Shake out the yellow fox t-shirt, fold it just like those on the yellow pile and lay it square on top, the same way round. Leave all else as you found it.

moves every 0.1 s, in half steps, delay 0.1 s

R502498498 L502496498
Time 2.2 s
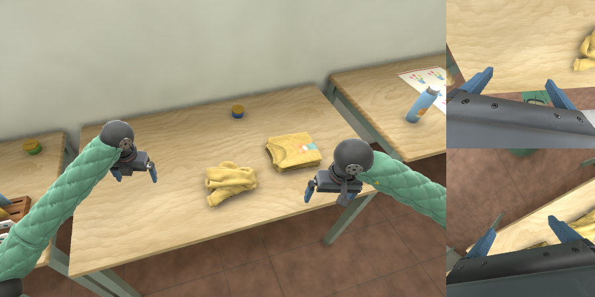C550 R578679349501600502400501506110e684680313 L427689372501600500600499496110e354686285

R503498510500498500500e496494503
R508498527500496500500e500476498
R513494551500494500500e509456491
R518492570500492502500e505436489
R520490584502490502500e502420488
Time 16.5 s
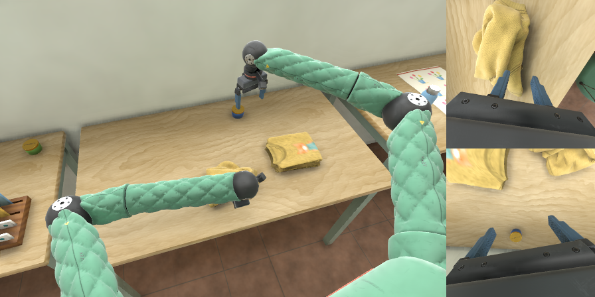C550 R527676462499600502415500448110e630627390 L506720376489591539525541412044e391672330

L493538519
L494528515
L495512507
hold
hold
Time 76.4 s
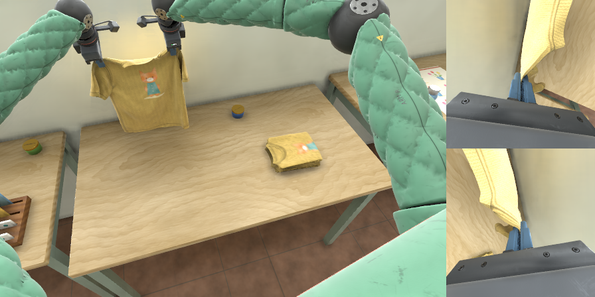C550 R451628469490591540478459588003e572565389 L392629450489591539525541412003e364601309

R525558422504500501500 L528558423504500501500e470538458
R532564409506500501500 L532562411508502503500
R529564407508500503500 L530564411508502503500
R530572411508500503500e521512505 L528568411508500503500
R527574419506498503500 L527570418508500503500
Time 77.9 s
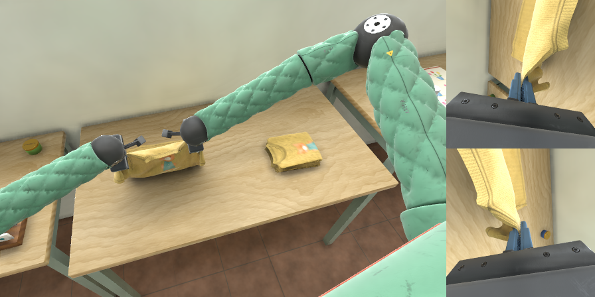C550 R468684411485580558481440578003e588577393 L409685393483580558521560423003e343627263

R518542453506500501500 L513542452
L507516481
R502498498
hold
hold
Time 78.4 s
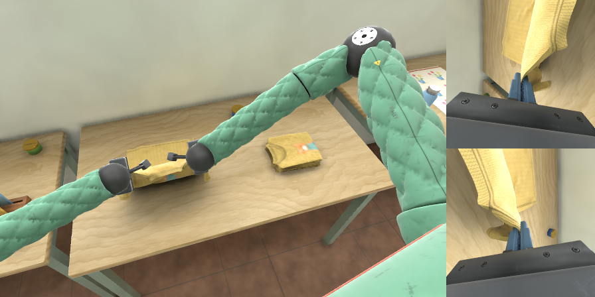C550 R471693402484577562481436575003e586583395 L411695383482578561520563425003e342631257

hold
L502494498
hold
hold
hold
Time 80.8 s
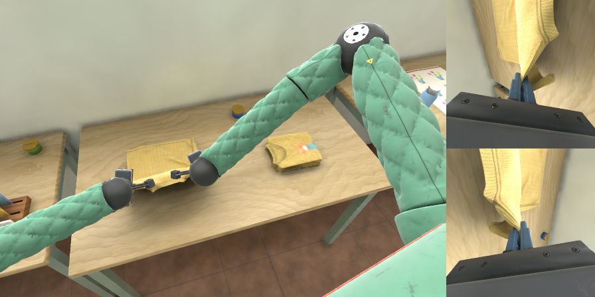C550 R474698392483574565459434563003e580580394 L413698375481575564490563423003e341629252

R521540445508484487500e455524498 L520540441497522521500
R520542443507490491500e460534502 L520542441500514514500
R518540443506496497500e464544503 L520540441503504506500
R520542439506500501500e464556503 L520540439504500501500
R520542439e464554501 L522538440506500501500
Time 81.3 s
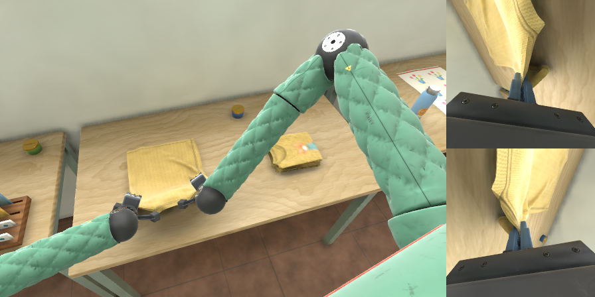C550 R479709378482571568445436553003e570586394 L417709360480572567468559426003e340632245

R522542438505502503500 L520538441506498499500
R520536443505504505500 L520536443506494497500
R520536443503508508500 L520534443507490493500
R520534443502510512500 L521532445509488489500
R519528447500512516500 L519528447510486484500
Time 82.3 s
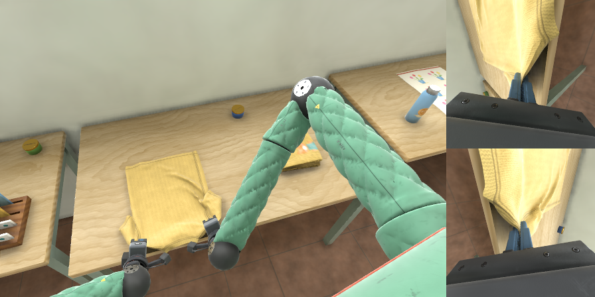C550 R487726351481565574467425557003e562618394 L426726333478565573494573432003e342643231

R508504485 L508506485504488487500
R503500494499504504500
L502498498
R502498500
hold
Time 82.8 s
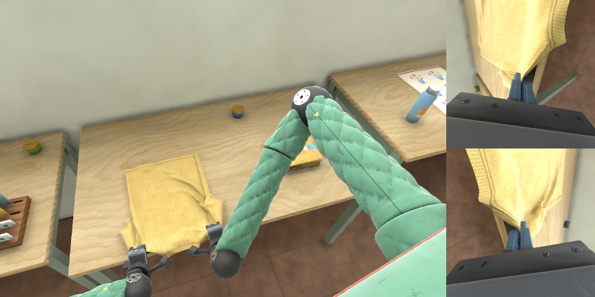C550 R487728347481565574477424561003e563624393 L427729329478565573507576435003e342645230

hold
hold
R501494504500500500515 L500492502500500500515
R499488508500500500531 L501488506500500500531
R499484508 L499484508
R499482506500500502525 L499482506500500500520
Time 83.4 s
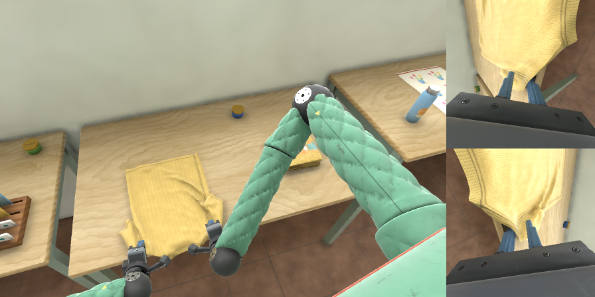C550 R487727349481565574477424561033e564623394 L427727330478565573507575435034e342644230

R501482504 L501482504
R500484502 L501482504
R502490498
R502494498
hold
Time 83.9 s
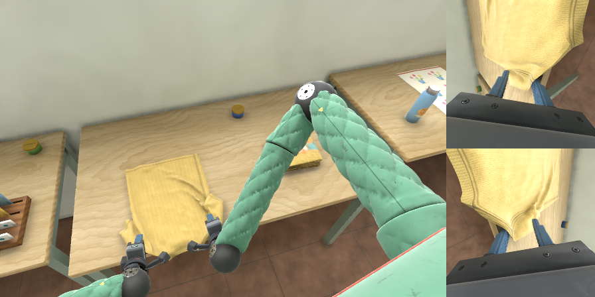C550 R487724349480565574477424561048e565620394 L426724331479565573507575435048e342643229

hold
hold
hold
L504498499
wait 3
B496500500
B483500500
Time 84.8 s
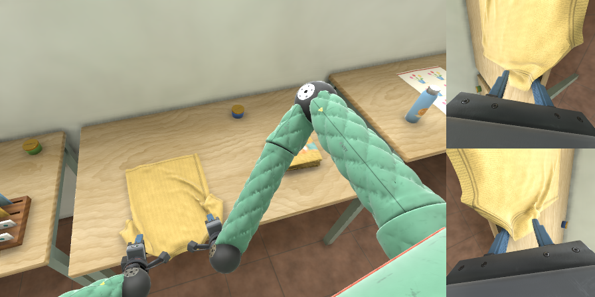C550 R487724350480565574477424561048e565620394 L426725332479565573507575435048e342643230

B468500500
B458500500
B457501499
B465501499
B481500500
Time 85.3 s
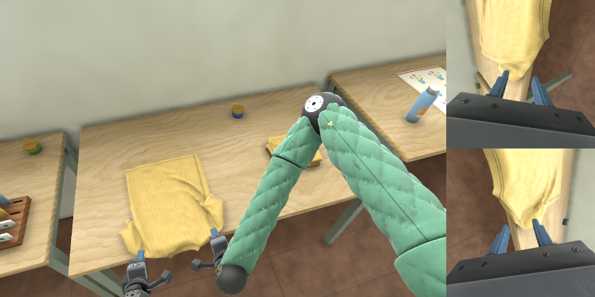C550 R492723334480564574477424560048e569620379 L431724316478565573507576435048e346643215

hold
hold
hold
hold
hold
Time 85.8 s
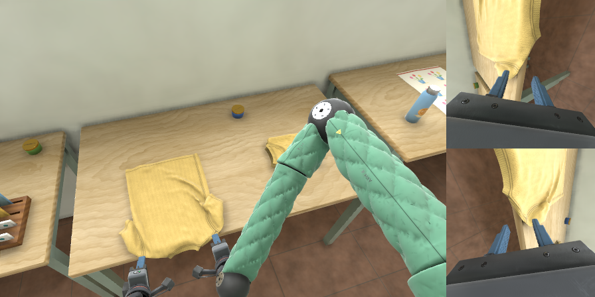C550 R492725332480565573477424561048e571620375 L432725314479566572507575434048e347643211

hold
L502498498
hold
hold
hold
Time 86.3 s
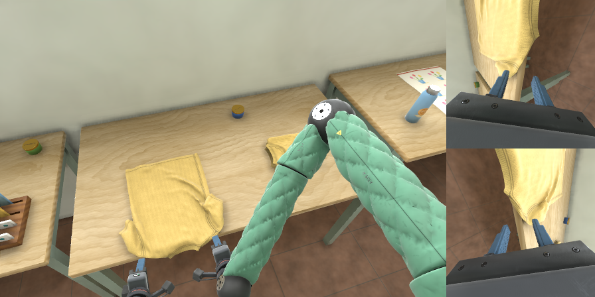C550 R492724330480565574477424561048e571620375 L432725312479565573507575435048e347643210

R502484502494504501500 L499482508495496495500
R501472508486508504500 L495466519490492489500
R500460516478512505500 L493452533485486482500
R501458520473514506500 L494450541481482478500
R501462522471518508500 L499452551481480476500
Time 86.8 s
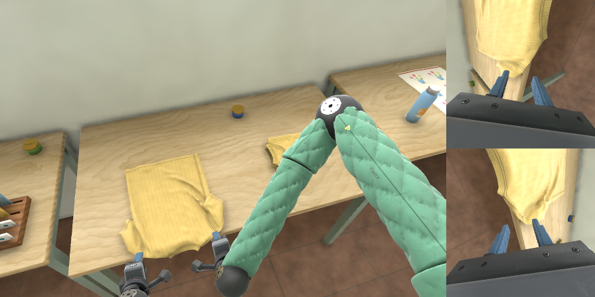C550 R492719332483571569482429568048e577617376 L431720316480571567516570431048e346640212

R501472524473522510500 L502460558483480478500
R501480524477526511500e551498503 L506470560485478482500
R503484524481528511500 L510474559488476484500
R503484524483530510500 L514474561490474483500
R503486524483532510500 L517474564490474483500e516510583
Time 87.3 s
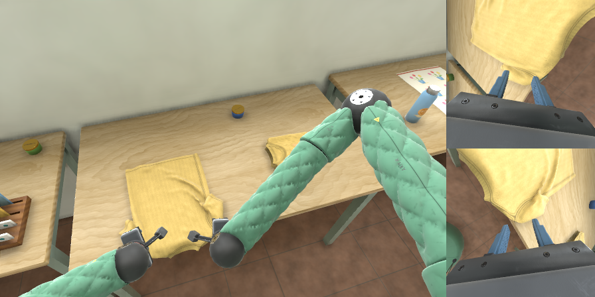C550 R492712339488583555503445584048e593614377 L432711330482583552541555427048e347639226

R503486524483530510500 L520476568490474485500
R506488525481530511500 L524480571488474486500
R506488527481530511500 L529482575488474486500
R504490528483532510500e534516497 L529482575490474485500
R503490524483532510500e532514498 L527482575490474483500
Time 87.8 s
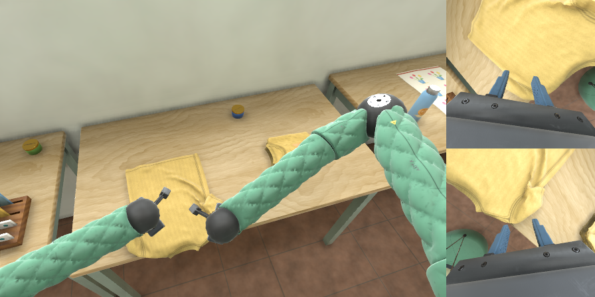C550 R492709347494590543531461587048e604618377 L438706348484591539565540435048e353642247

R501488524483532510500e532512498 L527484575490474483500
R503492524483530510500 L529486575490474485500
R503494524483530510500 L531488574490474485500
R503498524482530513500 L533490574490476483500e543512579
R503498522483530510500 L534492572490476485500
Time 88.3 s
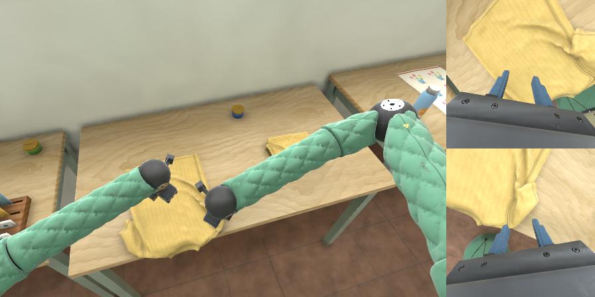C550 R492707354496595530558478578048e612622376 L445703368490596527583523449048e362646267

R503500522485532508500 L532496572490472489500
R501500520485534508500 L531500574493470491500
R503504522485534506500 L529506575493470495500
R503506522486534504500e508516497 L526508573494470497500
R505510520488534504500 L528516573494468499500
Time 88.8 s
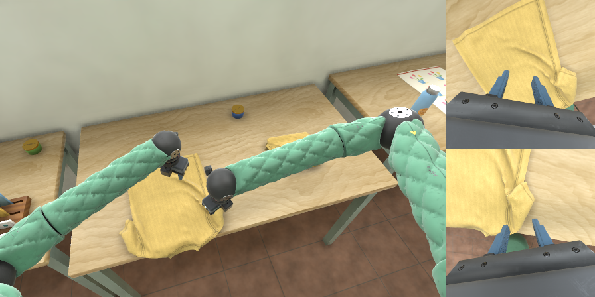C550 R492708361495598517580494560048e618628374 L454703387494599516595510470048e374649285

R505512520488536504500 L529524577494468499500
R507516519486536504500 L533532576494468499500
R505518520486534504500 L533532576494468499500
R503522520486534504500 L533534576494470497500e587514571
R502522518486534504500 L533536578494468497500
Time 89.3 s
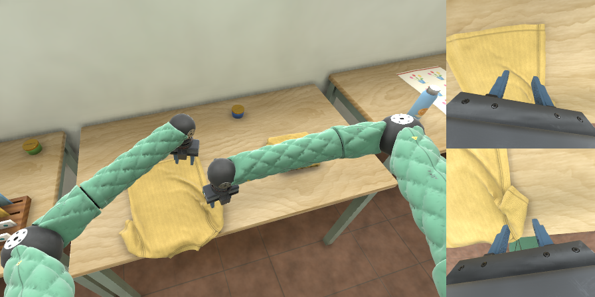C550 R493712367496600507594502533048e621633373 L462710407493599507600508497048e392654302

R502524518488536504500 L529540579494468499500
R504524518488534504500 L529544575494470499500
R504522514490528503500 L525538561496476499500
R503514510492518501500 L518528542498482498500
R498504502496510501500 L509512519
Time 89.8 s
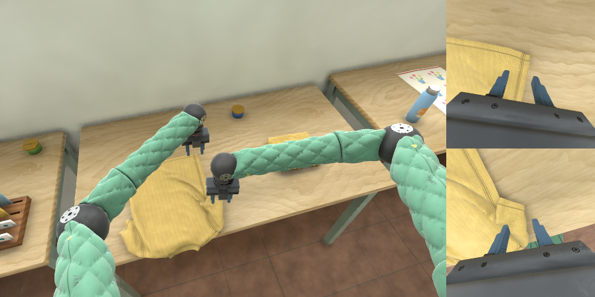C550 R495719373493600497600507504048e623640370 L470720427494600498597506523048e414657317

hold
hold
hold
hold
L500498498
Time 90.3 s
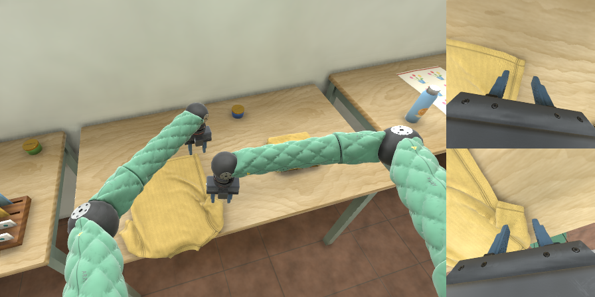C550 R495720373493600496600507499048e623641370 L472722430494600498596506527048e417657319

L498498498
R497498496 L497498496
R497498496
hold
hold
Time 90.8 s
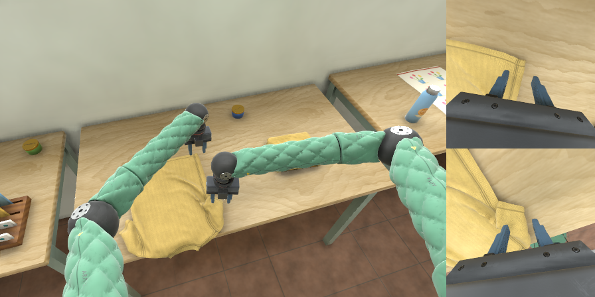C550 R495720374493600496600507499048e623641370 L471723430494600498596506527048e417658319

R499520496500500500494 L496516501500500500492
R497540496 L494534501
R497548496e483526496 L496544501
R498540498502500500505 L498536500
R500530498 L500528498
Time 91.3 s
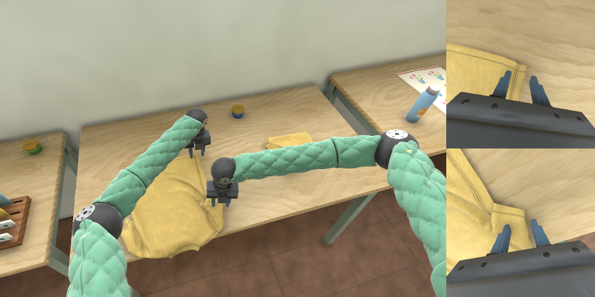C550 R494728373493600496600507499042e622644369 L471730431494600498596506527040e419660318

R499522496 L497518496
R500512498 L499510496e519502509
R500508498 L499504496
hold
hold
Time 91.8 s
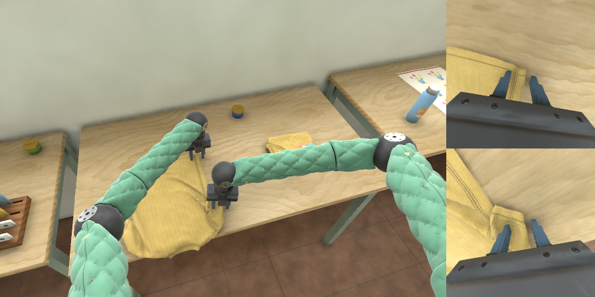C550 R494731373492600497600508499043e622647369 L470733431494600498596506527040e420661318

R500506498498500500493 L497506496500500500494
R500506498500500500486 L497506496500500500487
R498508498 L495504495
R496508499500498498480 L495504495498500502482
R497506496 L493504495
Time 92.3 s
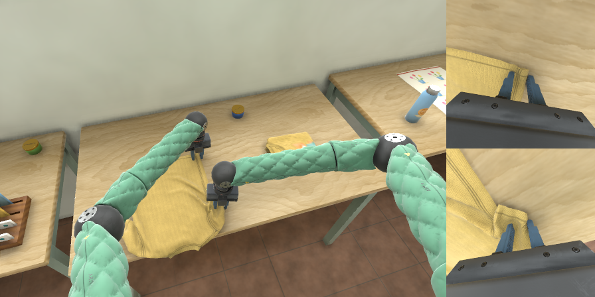C550 R494731374492600497600508499023e621647369 L470733430495600499596505527021e420662318

R499506496500500498492 L495504497500500502493
L495504495
R500506498500500498494 L497504494500500500495
hold
R499508496 L497506496
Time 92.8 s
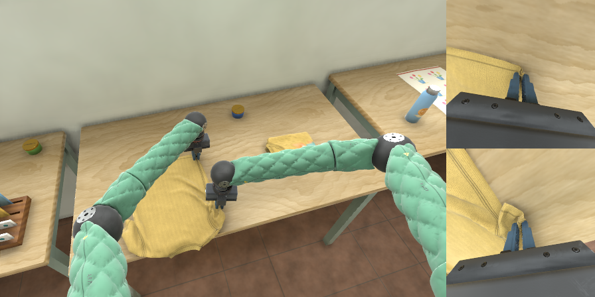C550 R493731374492600496600508500009e621647369 L469733430494600498596506527007e419661318

R499508496
hold
R499508496 L497504496
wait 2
R502492498500500498495 L497494496500500498500
R504474497 L498484498501500496500
R501456494502494498500 L496476499505500489495
R496444488503488495500 L494472497506500483500
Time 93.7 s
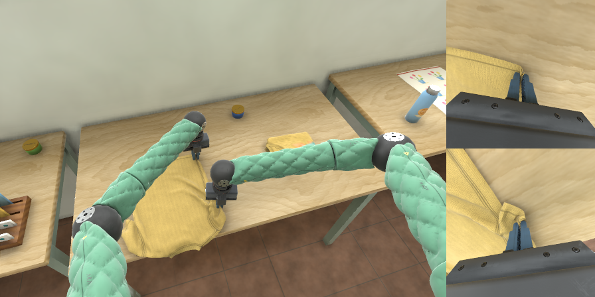C550 R494730374493600496600507500003e621646369 L469733430495600498596505527006e418661317

R485438482505482491500e466460517 L487472492507500477500
R475438479505478489500 L485474492509500475500
R460444477504476485500 L477478491510500472500
R448454475504476483500 L479484491510500470500
R440462474504476483500 L476488489508500471500
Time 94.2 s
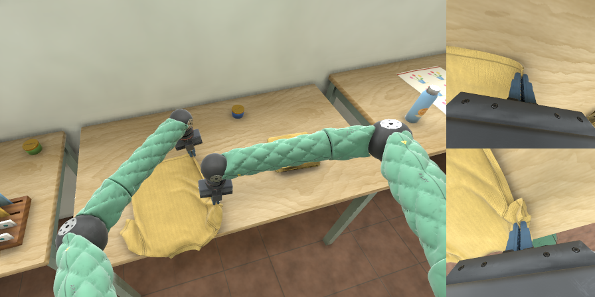C550 R489716370500600498599500516003e613636373 L466726429515599505595485526003e409664310

R436474473503476481500 L476488489508500471500
R432488475503476481500 L476494489508500473500e486522474
R425502472503476479500 L476496489510500472500e486522474
R428520476503476479500 L478502489510500472500
R434532477501476482500 L479504491508500473500
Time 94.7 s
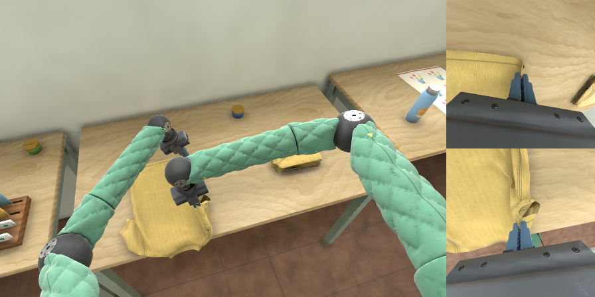C550 R471711363517598503592483536003e586631375 L459724427539591511588460524003e401670300

R441538480500478484500 L481510491508500473500
R451536483500480486500 L483508492509500475500
R464534487500482488500 L485510494507500479500
R476530489500484488500 L487506494505500481500
R489516493 L494502497
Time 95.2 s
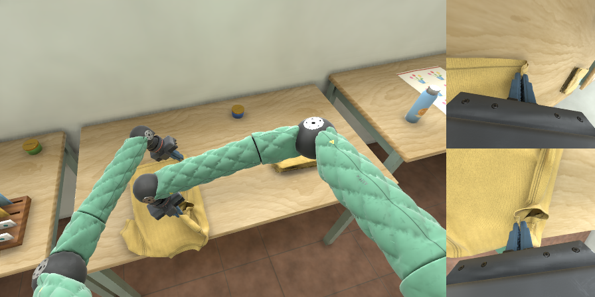C550 R456721359531595507580470552003e562634371 L454727426558579517577439521003e398677292

R497504496 L500500498501500496500
L504496499
hold
hold
R502498498
